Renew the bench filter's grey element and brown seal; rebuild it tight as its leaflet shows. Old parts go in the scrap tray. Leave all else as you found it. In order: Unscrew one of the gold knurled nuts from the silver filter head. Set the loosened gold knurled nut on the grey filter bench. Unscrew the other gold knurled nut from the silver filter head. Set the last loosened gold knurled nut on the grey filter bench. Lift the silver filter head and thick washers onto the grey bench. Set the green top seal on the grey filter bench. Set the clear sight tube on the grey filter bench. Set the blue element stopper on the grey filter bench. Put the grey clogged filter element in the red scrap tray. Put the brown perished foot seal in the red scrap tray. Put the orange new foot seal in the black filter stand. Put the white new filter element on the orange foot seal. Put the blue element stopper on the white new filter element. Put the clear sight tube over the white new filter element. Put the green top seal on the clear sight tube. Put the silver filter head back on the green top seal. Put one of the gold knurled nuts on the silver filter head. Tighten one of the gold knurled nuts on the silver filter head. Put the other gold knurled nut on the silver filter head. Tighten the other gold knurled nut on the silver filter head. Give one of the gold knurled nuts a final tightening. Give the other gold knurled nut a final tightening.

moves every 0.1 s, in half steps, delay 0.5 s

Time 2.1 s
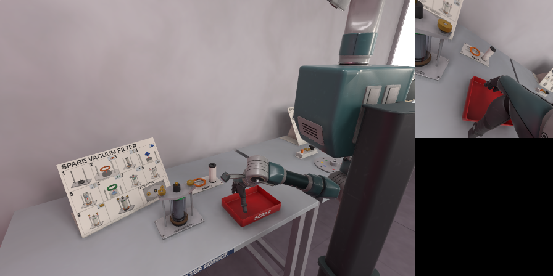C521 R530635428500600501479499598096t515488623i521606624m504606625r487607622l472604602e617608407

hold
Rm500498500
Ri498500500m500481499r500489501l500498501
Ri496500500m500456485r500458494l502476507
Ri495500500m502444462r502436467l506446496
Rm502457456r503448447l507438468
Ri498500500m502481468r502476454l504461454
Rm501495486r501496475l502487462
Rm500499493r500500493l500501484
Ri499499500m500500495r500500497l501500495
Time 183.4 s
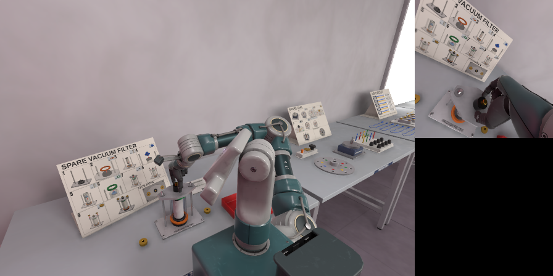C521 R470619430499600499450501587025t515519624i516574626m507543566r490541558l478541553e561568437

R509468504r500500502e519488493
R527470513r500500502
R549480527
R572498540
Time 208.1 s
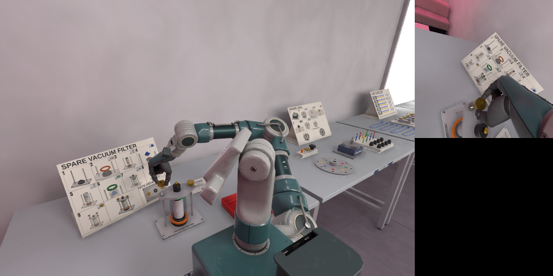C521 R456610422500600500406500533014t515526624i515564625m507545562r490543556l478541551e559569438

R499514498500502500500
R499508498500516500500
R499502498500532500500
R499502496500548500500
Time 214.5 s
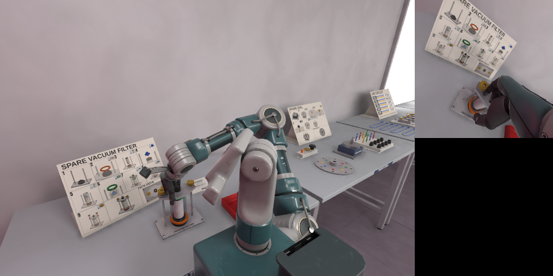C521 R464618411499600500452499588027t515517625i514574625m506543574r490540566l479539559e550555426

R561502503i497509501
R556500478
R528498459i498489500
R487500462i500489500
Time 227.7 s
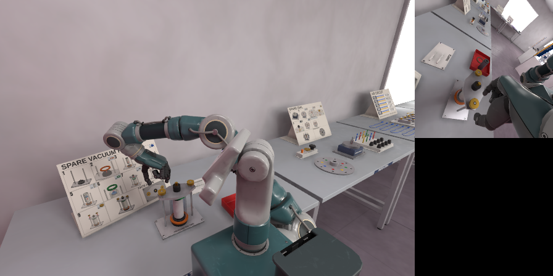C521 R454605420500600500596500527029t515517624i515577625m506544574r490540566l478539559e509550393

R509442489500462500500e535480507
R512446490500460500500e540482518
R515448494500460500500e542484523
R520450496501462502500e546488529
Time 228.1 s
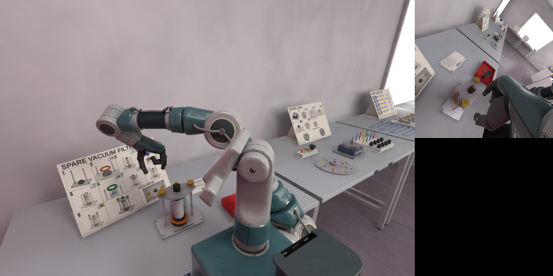C521 R454590416500600500585500553028t515517624i515577625m506544574r490540566l478539559e513544384

R525452499501462502500e547490534
R528456504500462500500e551494541
R532460510500462500500e554492536
R535468513500462500500
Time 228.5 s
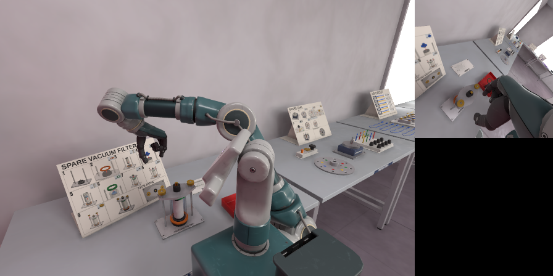C521 R455578413500600500566500575028t515517624i515577625m506544574r490540566l478539559e520540385

R539474514500462500500
R542480517502462499500
R542484521501462502500
R542492521501462502500
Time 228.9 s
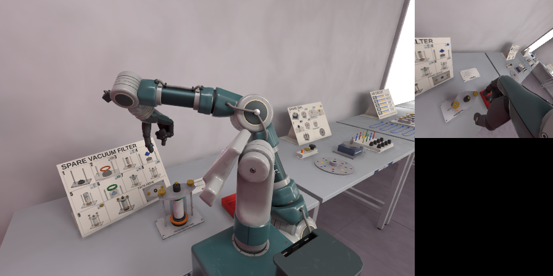C521 R460568414500600500542500591028t515517624i515577625m506544574r490540566l478539559e531538392

R540498524500462500500
R540504524500462500500
R538510524500462500500e567524539
R536518523500462500500e565528538
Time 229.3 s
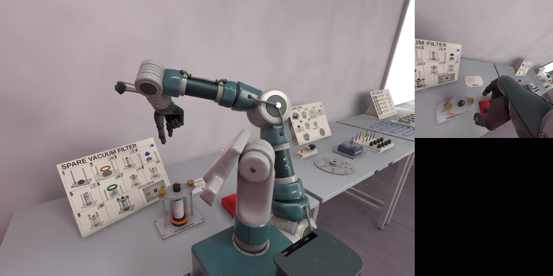C521 R468562418500600500515500599028t515517624i515577625m506544574r490540566l478539559e544536398

R533522522500462500500
R529530523500462500500
R525536522500462500500
R520540517500462500500
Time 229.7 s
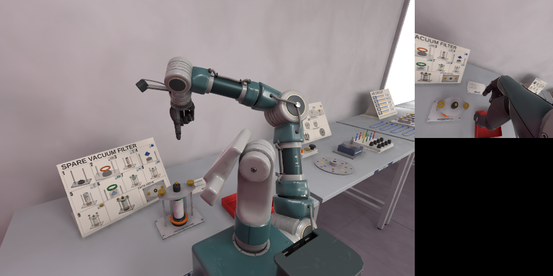C521 R477561423500600500487500599028t515517624i515577625m506544574r490540566l478539559e559540407

R515544515500462500500
R508548512500462500500
R503552512500462500500e536546531
R500554508501462502500e533546528
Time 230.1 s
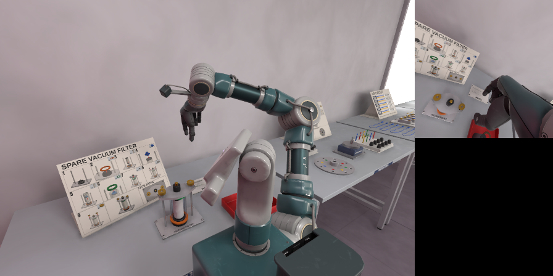C521 R485566429500600500459500591028t515517624i515577625m506544574r490540566l478539559e573547416

R499556504500462500500e527550530
R495560505500462500500e521550529
R493562504500462500500
R490566503500462500500
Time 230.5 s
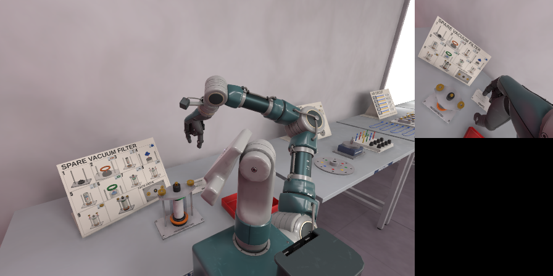C521 R488576433500600500435500576028t515517624i515577625m506544574r490540566l478539559e581557424

R488568501500462500500
R486572502499462502500
R485576500499464502500e504546522
R487572498500470500500e502536516
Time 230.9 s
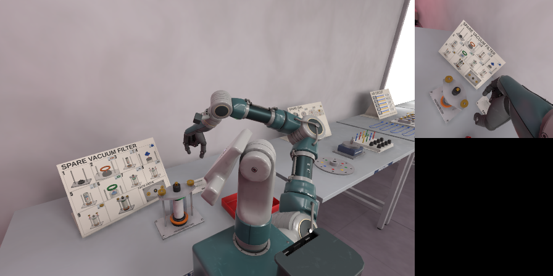C521 R488588435500600500416500555028t515517624i515577625m506544574r490540566l478539559e586566430

R489562497500478500500
R493548496500488500500
R497534497
R499518498
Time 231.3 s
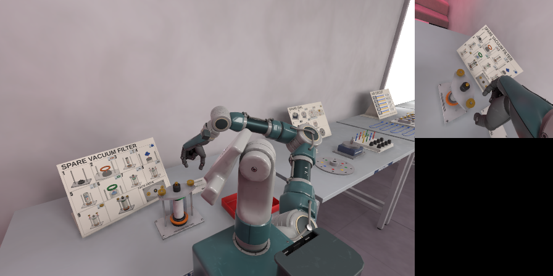C521 R486603437500600500404500529028t515517624i515577625m506544574r490540566l478540559e588577436

R501508498500500500500
hold
R499500496
hold
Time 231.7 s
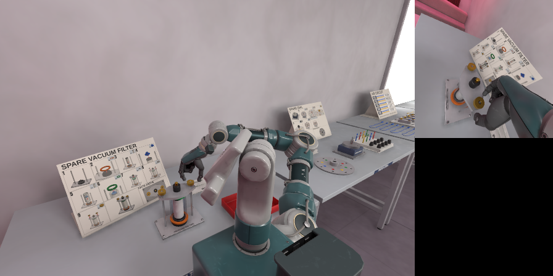C521 R483617437500600500401500512028t515517624i515577625m506544574r490540566l478539559e588583439

hold
hold
R497498497t500504500i500495500
hold
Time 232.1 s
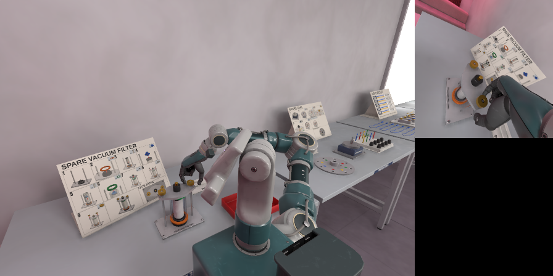C521 R483619437500600500401500512028t515517624i515577625m506544574r490540566l478540559e588585439

R497498497
Rt500503500i500496500
Rt500503500i500496500
Rt500503500i500495500
Rt500503500i500501500
Rt500503500i500501500
Rt500503501
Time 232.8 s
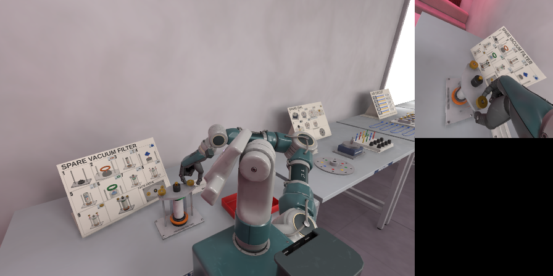C521 R483619437500600500401500512022t515520624i515572625m506544574r490540566l478540559e588584439

Rt500503500
Rt500504500
Rt500505500
Rt499504500
Rt499504500
Rt500509497i501489498m500500499
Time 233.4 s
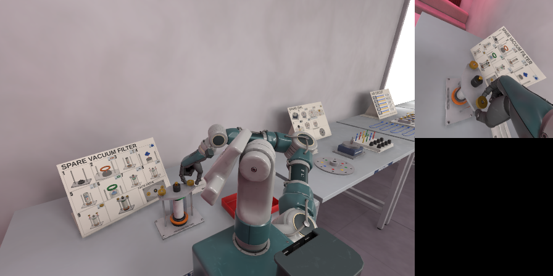C521 R483619437500600500401500512017t516525625i515572626m506544574r490540566l478540559e588584439

Rt503530487i504468488m500500497r500501498l501500498
Rt507545473i509453474r500500497
Rt508549468i511450469m500500497l501500497
Rt508549468m500500497r500500497
Rt507548469m500500497r500500497l500500498
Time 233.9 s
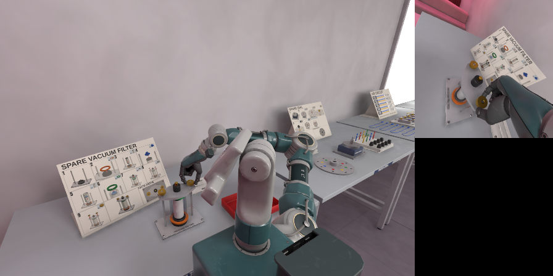C521 R483619437500600500401500512013t515530625i515572626m506544574r490540566l478540559e588584439

R495496497502506501500t507546470i511448469m500500497l500500498
R495496495502514501500t507545471m500500497r500500497l500500498
R495496495500524500500
R495496497500532500500m500500497r500501497l500501498
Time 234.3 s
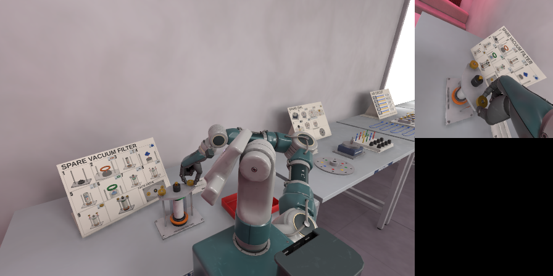C521 R483619437500600499401500512009t516533623i515570624m507544571r490540563l479540557e588584439

R495496497500538500500e497474490
R495496497500540500500m500500497l500501498
R496496499502540499500m500501498r499501498
R496496499502540499500t514545471m500501498l500501499
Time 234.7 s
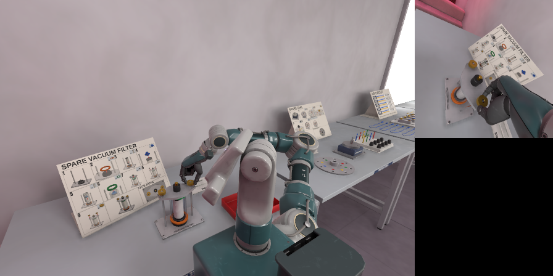C521 R484619437500600500402500519008t514534623i515571624m507544567r490540560l479540554e588584439

R496496499502540499500t516545471l500501499
R496496501500540500500
R496496501500540500500t518545470i509449470r500502499e480470489
R496498499502540499500
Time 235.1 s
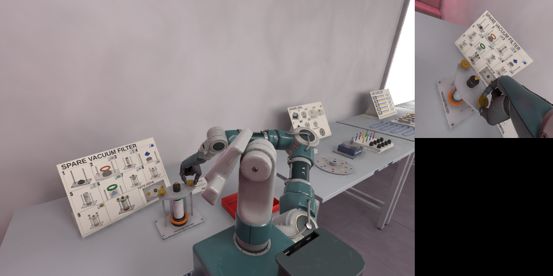C521 R483619436500600499410500544008t508535622i516571624m507544564r490541558l478541552e587579437

R496498499502540499500
R496498501502540499500
R496498501502534499500t518546469
R496496501502524499500
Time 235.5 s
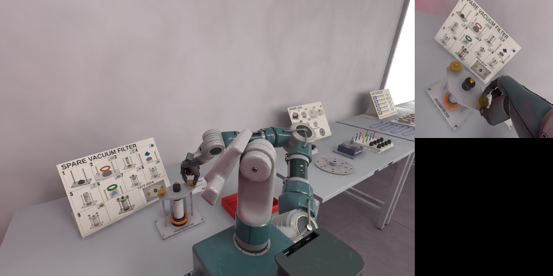C521 R483619436500600499425501567008t508535622i517570624m507545563r490542556l478542551e583574436

R496496501500518500500
R498498501500516500500t519546469i509449471
R498498501500516500500
R498498501502514499500t520546468i510449471
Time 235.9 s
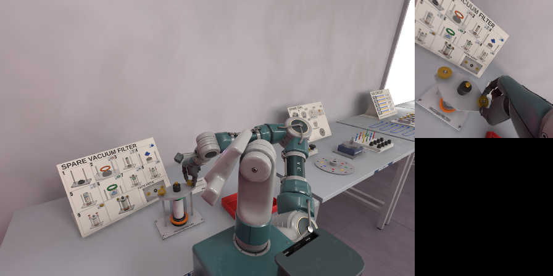C521 R482619436500600500446500584008t508535622i517570624m507545563r490543556l478542551e578568434

R496498501502514499500
R496498501500516500500e488486493
R496498501500516500500
R496498501500516500500
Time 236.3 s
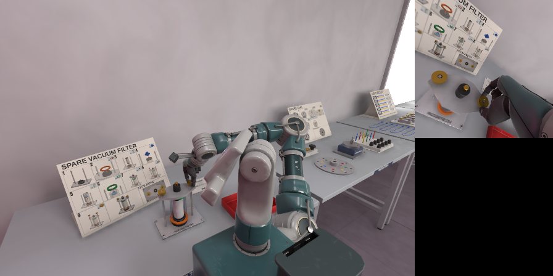C521 R482619435500600500457500590008t509535623i517570624m507545563r490543556l478542551e574566434

R496498501500514500500i511450472
R496498501502514499500
R496498501502516499500
R496498501500516500500
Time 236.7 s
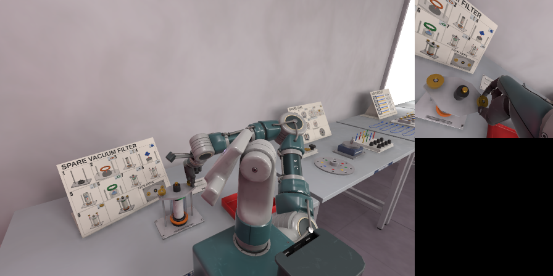C521 R482619436500600500465500594009t512534623i515571624m507545563r490543556l478542551e572564433

R496498501500516500500
R496498501501516502500
R496498501502516501500t517547467
R496498501502516499500
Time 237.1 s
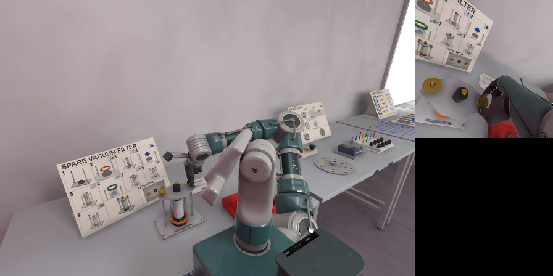C521 R482619436500600500473500596009t513534623i515571624m507545563r490543556l478542551e569562432

R496498501500516500500
R499500498500498500500
hold
hold
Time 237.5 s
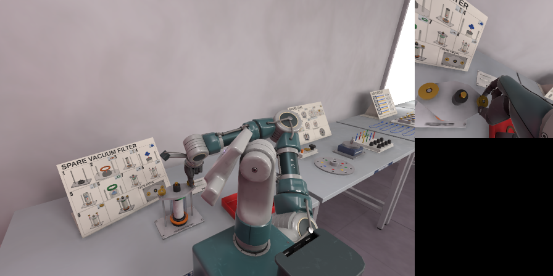C521 R482619435500600500483500598009t512534623i515571624m507545563r490543556l478542551e567561431

hold
hold
R499500498500500500500
hold
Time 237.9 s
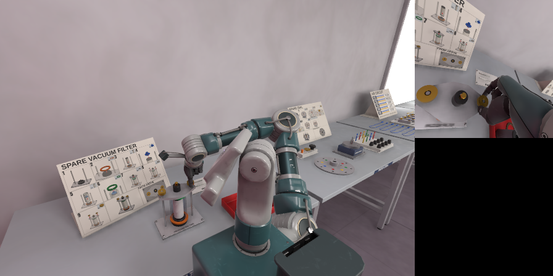C521 R482619435500600500484500599008t514535623i515572624m507545563r490543556l478542551e566560431

Rt515545469i512448472
hold
R499500496500500500500
hold
hold
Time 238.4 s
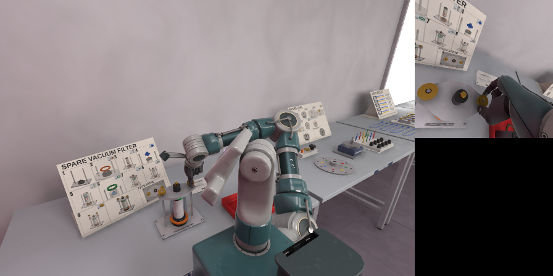C521 R482619435500600500483500599008t515535623i515572624m507545563r490543556l478542551e566561431

hold
R499500496500500500500
hold
hold
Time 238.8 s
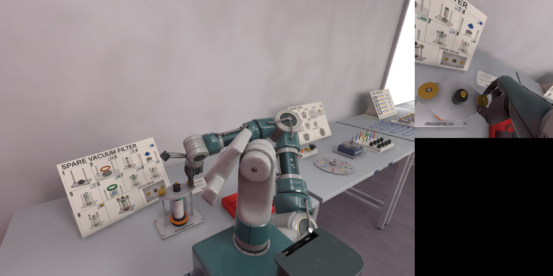C521 R483619435500600500482500598008t516535623i514572624m507545563r490543556l478542551e567561431

hold
hold
Rt508527487i506467489
Rt501503499i501497500
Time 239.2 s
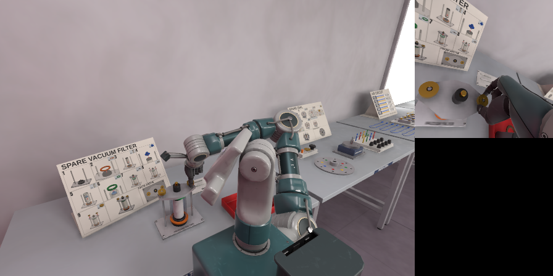C521 R483619435500600500481500598008t516536623i514573624m507545563r490543556l478542551e567561431

Rt500499500i498501500
R495500495t499499500i495502500
Rt500499500i498502500
Rt501498500i499502500
Rt500489500i499507500m500499504r500499502l500499501
Rt499484501i499508501m500498507r500498506l501498505
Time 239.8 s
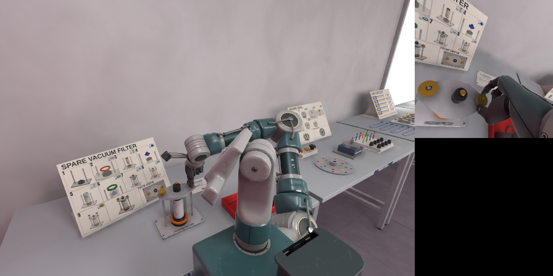C521 R483619435500600500481500598009t518535623i521573625m507545563r490543556l478542551e568561431

Ri500505501m500499508r500498504l500499504
Rt499493501i501500501m500500506r500497504l501498504
R499490498500504500500i501497500m500500505r500498504l501498503
R496474499502506499500i501496500l501499503
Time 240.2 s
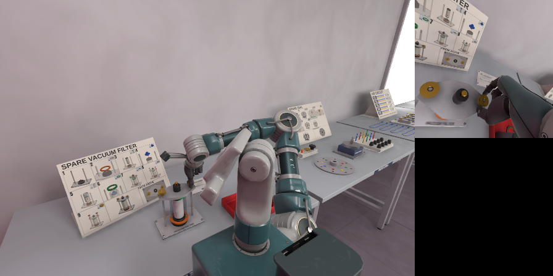C521 R482619435500600500481500598013t516533623i515576625m507545563r490543556l478542551e567561431

R493456498502498499500i500496500
R490440495500482500500i500496500r500500502l500500501
R487434489500472500500i500497500l500500502
R479436483501466502500r500501501
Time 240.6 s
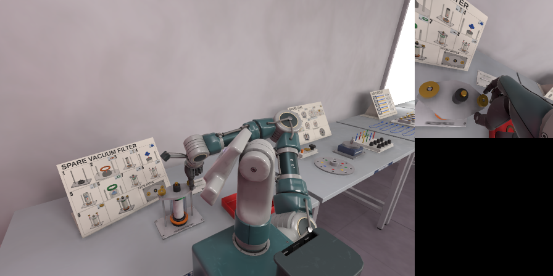C521 R483619435500600500481500598031t515518624i514583626m507543571r490541560l478540555e567561431

R471446477500462500500r500501501e503494495
R466456474500462500500
R463468471501462502500
R458482470501462502500
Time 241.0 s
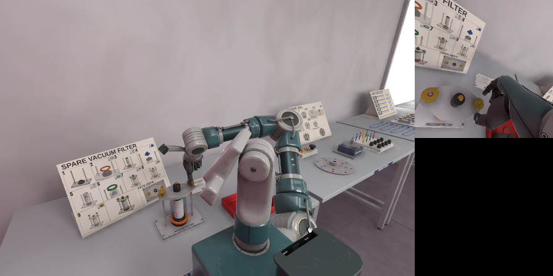C521 R481611435500600500478500598028t515517624i515578626m507543574r490539564l479539558e568559430

R454496471500464500500
R455510473500464500500
R457524475500462500500
R460536476501462502500e483524520
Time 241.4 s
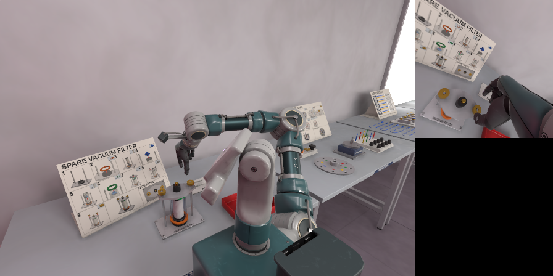C521 R476599431500600500453500589027t515517624i515577626m507543574r490540566l479539560e568558429

R465546479501464502500
R470554482501466502500
R477558486498470501500
R487556491498478501500
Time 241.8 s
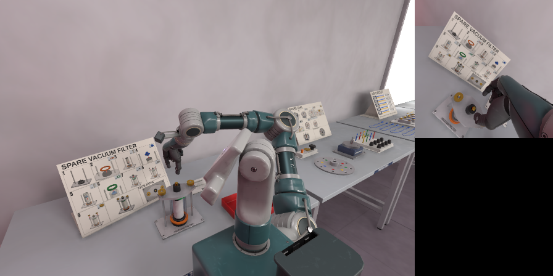C521 R467598426500600500431500573027t515517624i515577626m507543574r490540566l479539560e563560431

R496546495500488500500
R499532496
R499520496500498500500
R499510498
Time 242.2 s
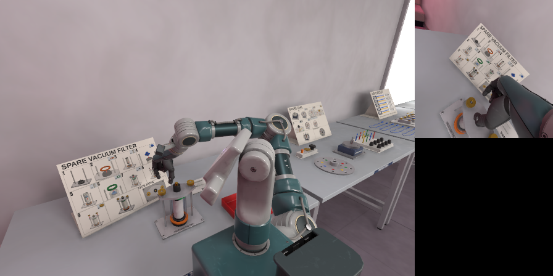C521 R459607422500600501414499551027t515517624i515577626m507543574r490540566l479539560e559566436

Re504498499
hold
hold
R499500496
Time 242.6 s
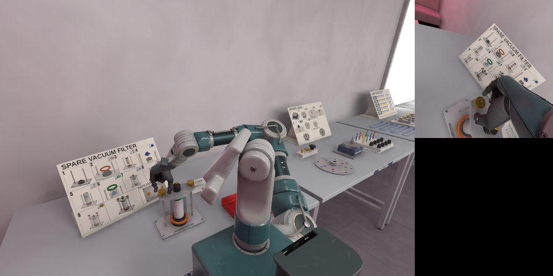C521 R457617421500600500409500542027t515517624i515577626m507543574r490540566l479539560e558572439

hold
hold
R499502496t500505500i500494500
hold
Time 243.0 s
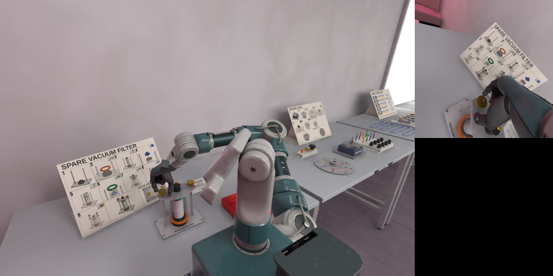C521 R457619421500600500409500541027t515517624i515577626m507543574r490540566l479539560e558572439

R499502496500498500500
Rt500504500i500494500
Rt500504500i500499500
Rt500504500
Rt500504500
Rt500504500
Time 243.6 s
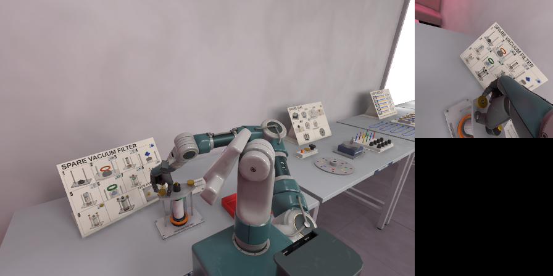C521 R457619421500600500409500541021t515521624i515572626m507543574r490540566l479539560e558572439

Rt500505500
Rt500504500
Rt500504500
Rt499500500i500497500
Rt501520493i503477493m500500499r500500499l500501498
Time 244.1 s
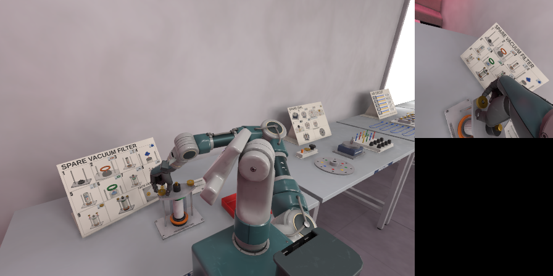C521 R457619421500600500409500541017t515526625i515572626m507543574r490540566l479539560e558572439

Rt505539480i507458481m500500497r500500497l501500497
Rt508550467i510448467
R499498498i510450469m500500497r500500497l501501497
Ri510449468m500500497r500500497l501500497
Rt508546469m500500497
R494496500501502502500t508545470m500500497r500500497l500500498
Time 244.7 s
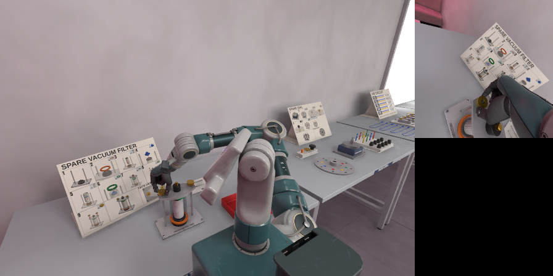C521 R457619421500600500409500541010t515531624i515570625m507543573r490540565l478539559e558572439

R494496500501510502500
R494496500500524500500m500500497r500501497l500500498
R493498498502546499500
R493498498502562499500m500500497l500501498
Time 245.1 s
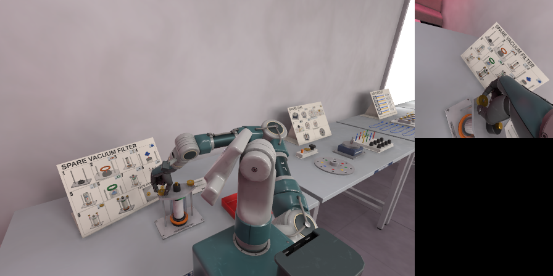C521 R458619421500600500409500540007t515535623i515572624m507543569r490540561l479540555e558572440

R494496500502560499500e462456467
R494496502500550500500m500501498r499501499
R497496503500542500500t518545470l500501499
R497496505502540499500
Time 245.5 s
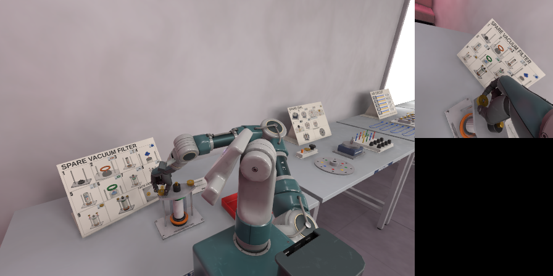C521 R458619421500600499414500551007t513535623i516572624m507543566r490540558l479540553e557571439

R499496504502542499500t522545470m500501499r500501499l500501499
R499496502502540499500
R499496504502532499500t526545469i507449470r500502499e475482478
R496496499500520500500
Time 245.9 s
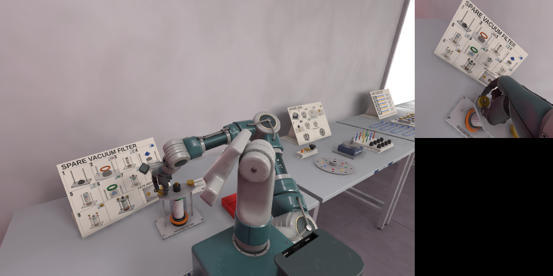C521 R457620420500600500439500580006t504536622i518570624m507544563r490541557l478541552e549563433

R495496497500516500500t525545468i508450471
R491494496501514502500t517542472i509451472
R480494489501512502500t513532477
R482496480500512500500t509523484i509461475
